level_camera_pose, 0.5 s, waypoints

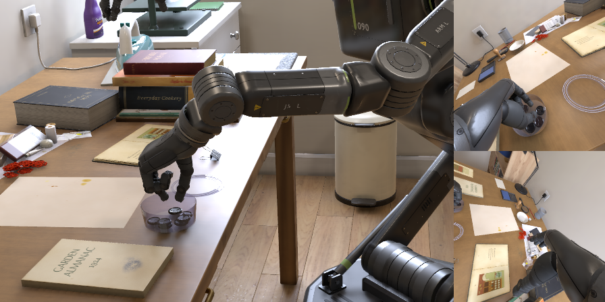R -199 268 1555, 0 100 0, -84 0 -54, 96, tips 15 -12 123, 21 106 124, 4 106 125, -13 107 122, -28 104 102. L -124 512 1166, 4 98 17, 97 0 -23, 3, tips 15 -33 124, 16 -60 125, 6 -44 74, -10 -40 66, -21 -39 59. Camera 1306, -2 35 94, 100 6 0
R450567639500600500416500446096t500500500i500500500m500500500r500500500l500500500 L469628541504598517597500477003t500500500i500500500m500500500r500500500l500500500

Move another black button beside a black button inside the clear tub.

L470628545504597522598500479003i499500500l499500500
